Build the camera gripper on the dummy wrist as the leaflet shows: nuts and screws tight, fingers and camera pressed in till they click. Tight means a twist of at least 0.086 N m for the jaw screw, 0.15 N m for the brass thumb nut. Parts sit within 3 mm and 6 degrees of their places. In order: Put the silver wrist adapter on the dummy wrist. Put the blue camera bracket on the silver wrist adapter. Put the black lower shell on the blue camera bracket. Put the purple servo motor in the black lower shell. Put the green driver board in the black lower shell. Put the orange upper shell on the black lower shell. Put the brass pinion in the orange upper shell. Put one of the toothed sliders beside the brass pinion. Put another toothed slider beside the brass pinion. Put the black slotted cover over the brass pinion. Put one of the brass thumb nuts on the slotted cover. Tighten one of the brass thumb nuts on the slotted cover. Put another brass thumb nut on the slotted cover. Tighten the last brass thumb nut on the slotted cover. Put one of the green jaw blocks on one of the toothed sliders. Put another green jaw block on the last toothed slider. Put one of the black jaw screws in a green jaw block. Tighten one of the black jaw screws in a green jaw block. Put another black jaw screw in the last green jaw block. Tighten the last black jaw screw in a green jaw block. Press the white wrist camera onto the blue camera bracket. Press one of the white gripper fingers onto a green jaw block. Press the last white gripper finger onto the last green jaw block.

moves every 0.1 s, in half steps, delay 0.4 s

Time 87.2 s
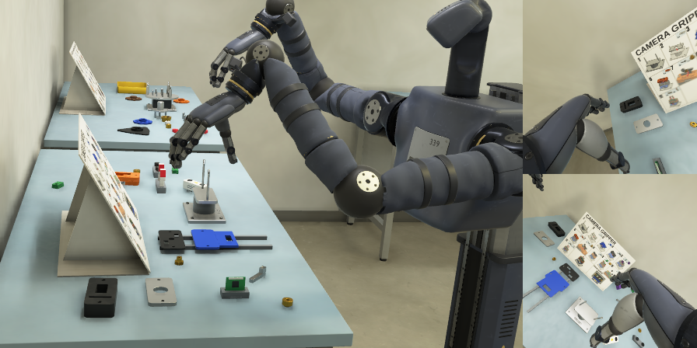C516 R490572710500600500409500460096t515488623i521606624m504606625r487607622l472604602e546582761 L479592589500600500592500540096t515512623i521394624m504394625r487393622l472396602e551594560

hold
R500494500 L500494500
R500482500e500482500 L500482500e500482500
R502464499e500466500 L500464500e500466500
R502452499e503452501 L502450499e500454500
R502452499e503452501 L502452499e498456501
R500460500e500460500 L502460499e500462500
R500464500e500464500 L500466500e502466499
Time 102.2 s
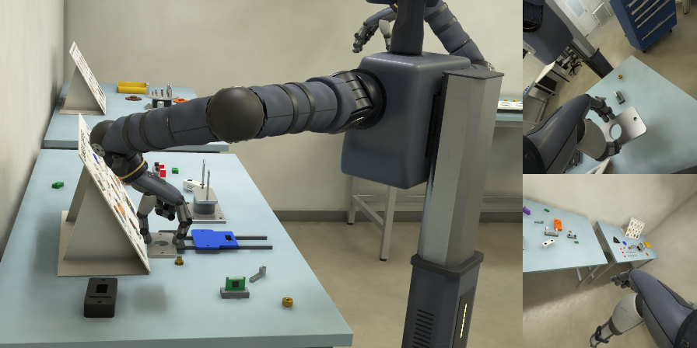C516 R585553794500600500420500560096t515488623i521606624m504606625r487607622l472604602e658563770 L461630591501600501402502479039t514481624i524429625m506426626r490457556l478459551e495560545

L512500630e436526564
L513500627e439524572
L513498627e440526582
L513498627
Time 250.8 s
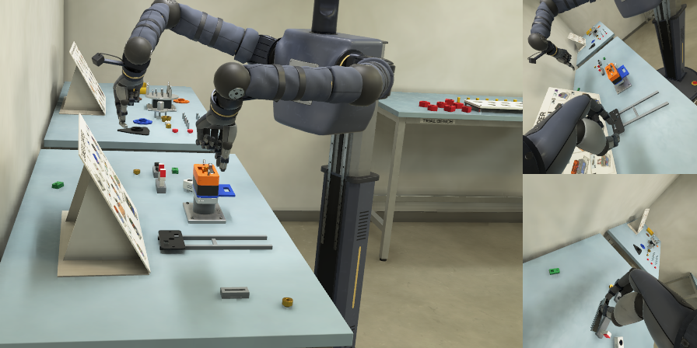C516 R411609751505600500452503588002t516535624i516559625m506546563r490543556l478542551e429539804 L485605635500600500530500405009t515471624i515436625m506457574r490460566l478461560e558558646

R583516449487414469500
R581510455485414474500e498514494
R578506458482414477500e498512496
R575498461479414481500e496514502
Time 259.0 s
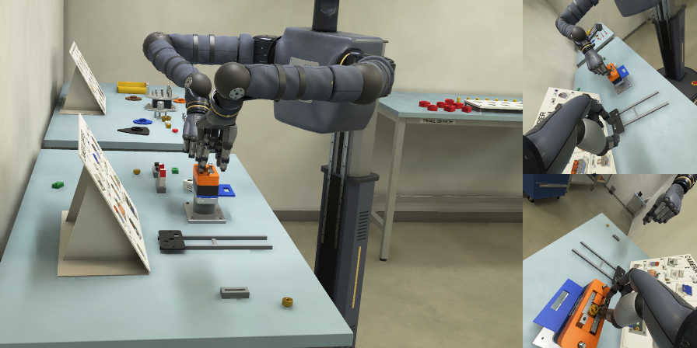C516 R469629713496600499519500402009t516531625i515564625m506546563r490543556l478542551e425564805 L485605635500600500530500405010t515471624i515436625m506457574r490460566l478461560e558558646

Li503493498m502470503
Lm502486500
hold
Lm500498500
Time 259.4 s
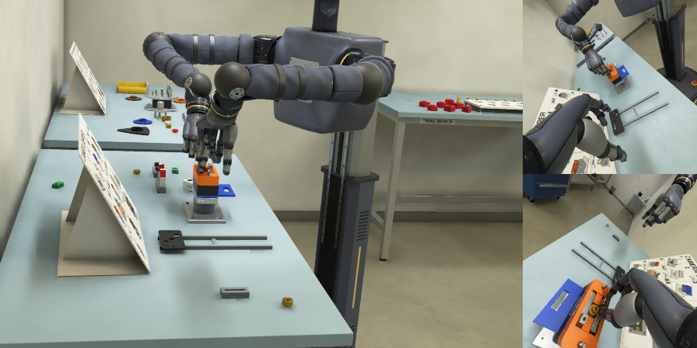C516 R469629713496600499519500402009t516531625i515564625m506545562r490543556l478542551e425564805 L485605635500600500530500405075t515503626i521401626m504425622r490460566l478461560e558558646

Lt500496501i500501500m500502499
R500492500 L491512508500486500500t500484502i500509501m500510500
R498478501 L478532520500466500500t500483502i500513501m500512500
R488464507t500499500i500499500m500499503r500498502l500499502 L469548529500450500500i500514500m500512500
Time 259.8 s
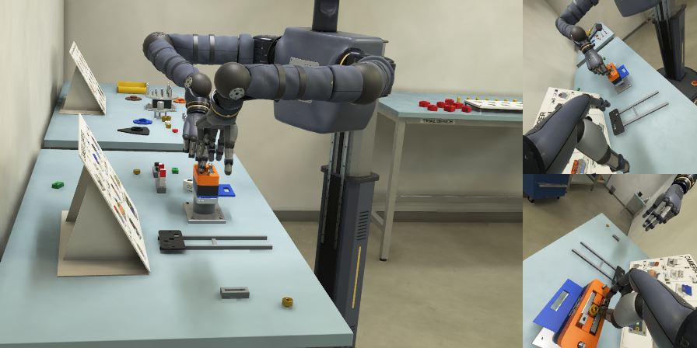C516 R469629713496600499519500402008t516531625i515564625m506545562r490543556l478542551e425564805 L485605635500600500530500405096t515512623i524394624m507393626r490460566l478461560e558558646

R472456516t500498500m500500504r500499504l501498503 L465556535501442502500t500497500i500505500m500510500
R442458531m500499504r500497505l501498506 L460558539501438502500t500499500i500504500m500505500
R410466549501500497500i500500499m500499507r500499506l500499503e501476584 L459560541501436502500t500498500m500501500e530506494
R393472559m500500505r500500504e505484593 L458560540499434503500t500492500i500505500m500501500r500500499l500500499e518498497
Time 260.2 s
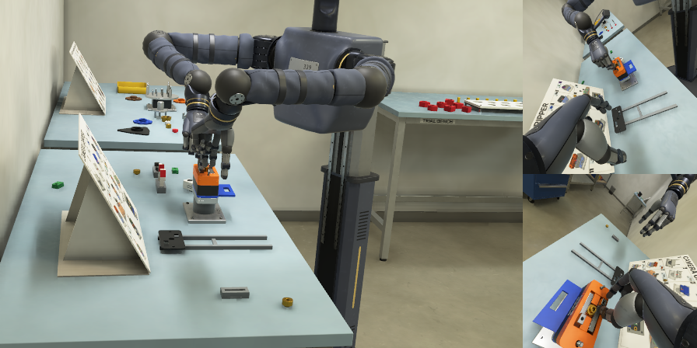C516 R468626713496600500519500402009t516531625i515564626m506545562r490543556l478542551e425563805 L482609638501600500545499411078t515497625i523405626m506404625r490460566l478461560e560559645

R386474560i500501500m500501504r500500504l500500502e509494587 L458560540499434503500t500502500i501500500r500500501l501500500e506496499
R394474556m500500502r500500502 L459558537499438503500t500496500i500503500m500505500r500500499l500500499
R402476551501500497500m500500502r500500502 L462554534501442502500t500503500i500499500m500501500r500500501l500500501e474478505
R409480548l500500502 L466550532501446502500e460464508
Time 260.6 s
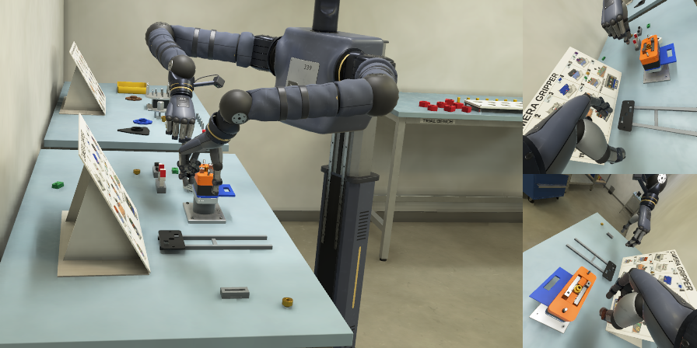C516 R454618721497600500519500402009t516529625i515564625m507544569r490540562l478540556e425558817 L474622645501600500580500440069t515494625i523411625m506410625r490460566l478461560e566563644

R417480544m500500502r500500501 L469546529499452503500e455470511
R422482542500500500500 L473544529499456503500e460506508
R417478544l501499501 L474542526501458502500e472530506
R406478551 L478548520501462502500
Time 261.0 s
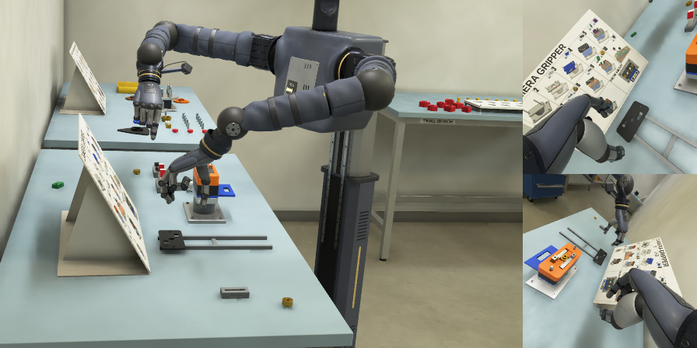C516 R431613732499600500518500402010t516529625i515565625m507544572r490540565l478540558e427557833 L465634653500600500598500480064t515492625i524413625m506413625r490460566l478461559e564560645

R403476552501500497500 L482546514499472503500
R411480547 L490536507
R436486534 L496524502
R470492515 L500512500500500500500
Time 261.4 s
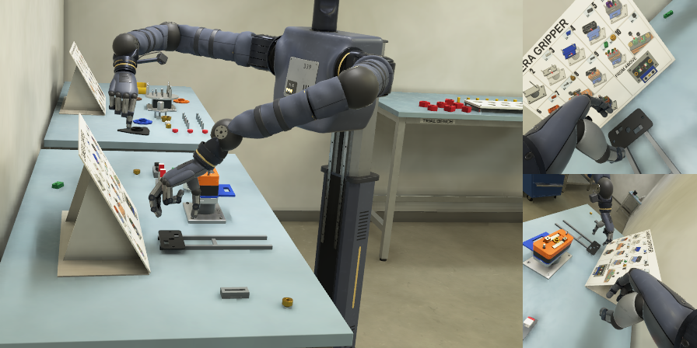C516 R413608742499600499519500402010t516529625i515565625m507544574r490540566l479539560e428558840 L459644659499600500599501512067t515494625i524412625m506412625r490460566l478461560e556560646

hold
hold
L502498499
hold
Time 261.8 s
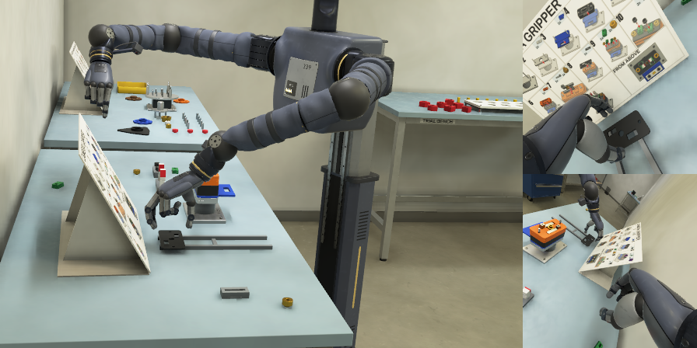C516 R397605750500600500519499402010t516529625i515565625m507544574r490540566l479539560e429559842 L457651660498600500598502521067t515494625i524412625m506412625r490460566l478461560e552567647

hold
hold
L499516498
L499532498
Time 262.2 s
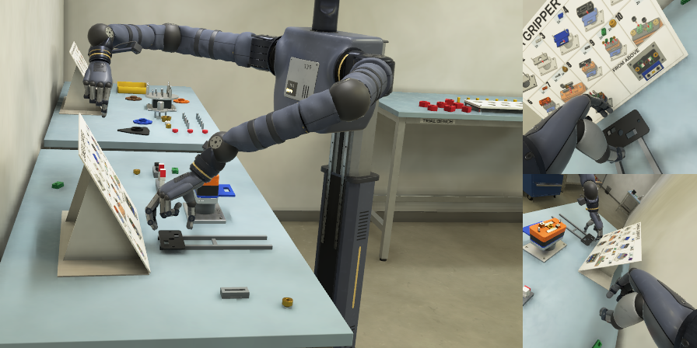C516 R397605750500600500519500402010t516529625i515565625m507544574r490540566l479539560e429559841 L457651660499600500598502521067t515494625i524412625m506412625r490460566l478461560e552567647

L500534500
L501524502
L500520500
L502520499
L502512499
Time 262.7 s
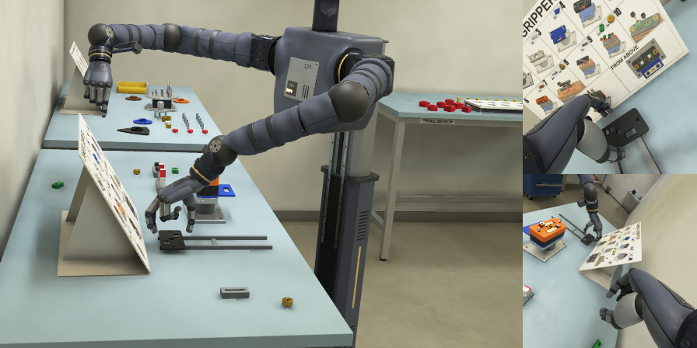C516 R397604750500600500519500402010t516529625i515565625m507544574r490540566l479539560e429559841 L457654660499600500598501521067t515494625i524412625m506412625r490460566l478461560e552569648

L500504500
hold
hold
Lt500498500i500504500m500504500
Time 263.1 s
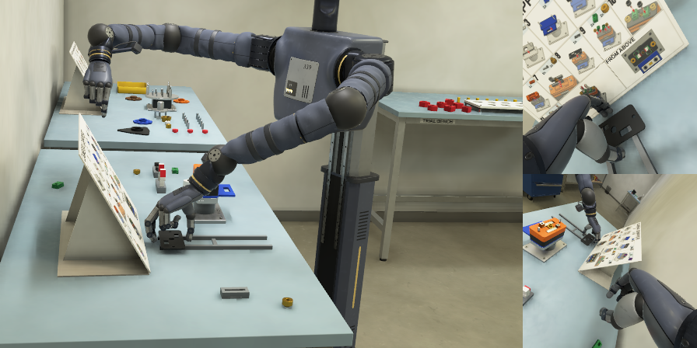C516 R397605750500600500519500402010t516529625i515565625m507544574r490540566l479539560e429559841 L457659660499600500598501521067t515494625i524412625m506412625r490460566l478461560e551573648

Li500505500m500505500
Li500505500m500505500
Lt500498500i500505500m500505500
Li500505500m500505500
Lt500498500i500505500m500505500
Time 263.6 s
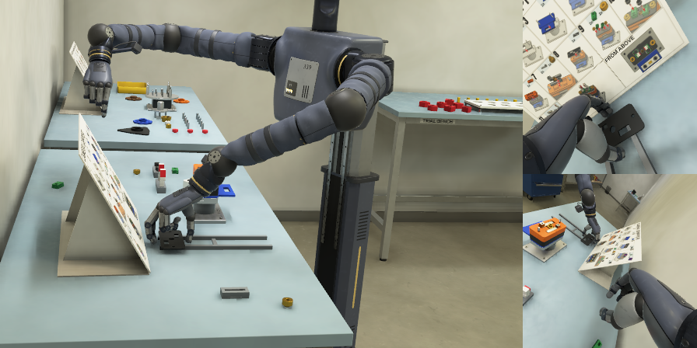C516 R397605750500600500519500402010t516529625i515565625m507544574r490540566l479539560e429559841 L457659660499600500598502521066t515494625i524412625m506413625r490460566l478461560e551573648

Lt500497500i500505500m500505500
Li500505500m500505500
Lt500502500i500501500m500501500
Lt500497500i500501500m500501500r500500499l501500499
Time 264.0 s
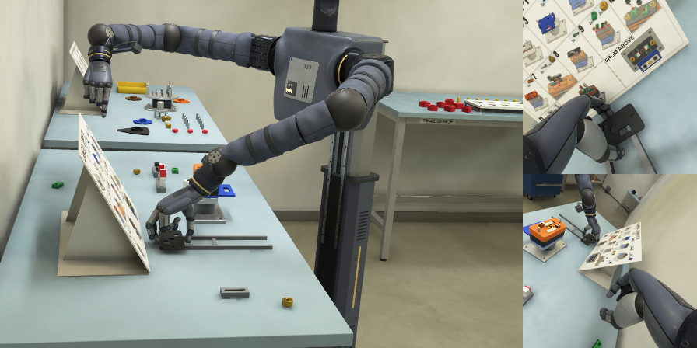C516 R397605750500600500519500402010t516529625i515565625m507544574r490540566l479539560e429559841 L457659660499600500598502521057t515492625i524419625m506419625r490460566l478461560e551573648

Lt501491500i500503500m500503499r500500497l501500497
Lt501487499i500504499m500505498
Li500505499r500500497
Lt500488499i499507499m500506499r500500497l501500497
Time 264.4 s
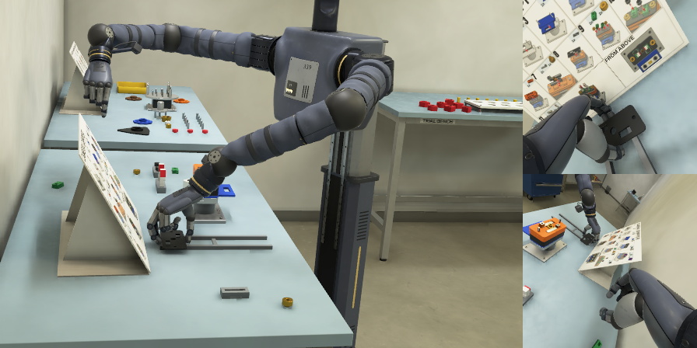C516 R397605750500600500519500402010t516529625i515565625m507544574r490540566l479539560e429559841 L457659660499600500598502521055t515492625i524423626m506423626r490460566l478461560e551573648

Lm500507499r500500497
Lr500500497
Lr500500497l500500498
L500498500
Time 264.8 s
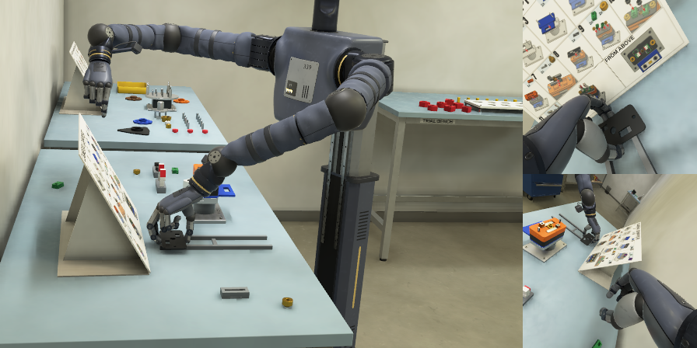C516 R397605750500600500519500402010t516529625i515565625m507544574r490540566l479539560e429559841 L457659660499600500598501521052t515490625i524423625m507423625r490460563l479461557e551573648

L500486500r500499497l500500498
L500472500e503478497
L500452500e507466495
L501434502r499499499l500499499e510456493
Re500498500 L500410500e514446492
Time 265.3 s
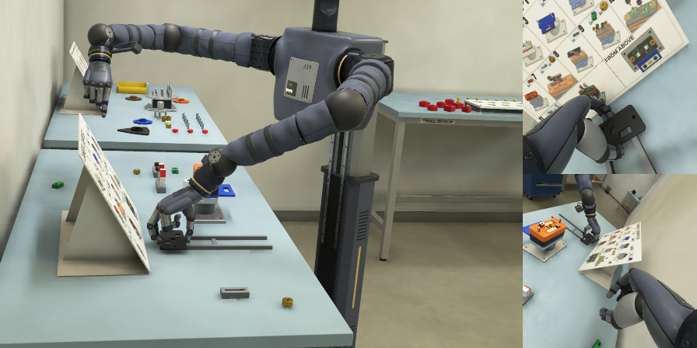C516 R397605750500600500519500402010t516529625i515565625m507544574r490540566l479539560e429559841 L457659660499600500598501521052t515490625i523424625m507424625r491461559l479461554e551573648

L501394502e517440495
L501380506r500498499l500499499e523432497
Re501498502 L505388517e520440500
L515416550e514454503
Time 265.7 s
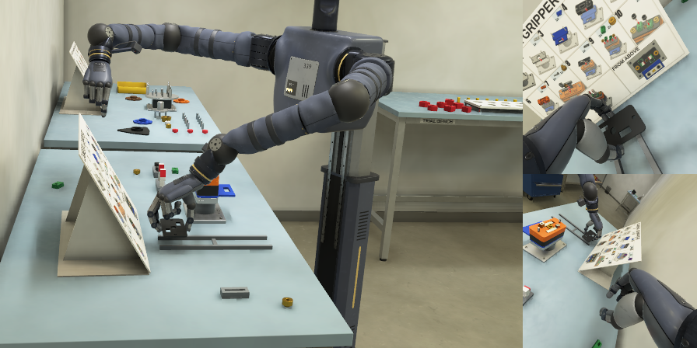C516 R397605750500600500519500402010t516529625i515565625m507544574r490540566l479539560e429559841 L457650660498600500598502521052t515490625i523424625m507424625r491460557l479460552e552566647

L524448586
L529478607
L530492616
L531500617
